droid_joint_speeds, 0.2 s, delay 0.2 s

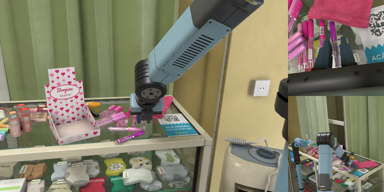R joints -87 22 -11 113 -58 24 -91, 384 647 999, 50 40 -77, 63 -78 0, 21. Camera -213 253 1324, 79 52 -33, 56 -83 3

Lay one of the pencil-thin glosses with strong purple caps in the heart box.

[0.00, 0.00, 0.00, 0.00, 0.00, 0.00, 0.00, 1.00]
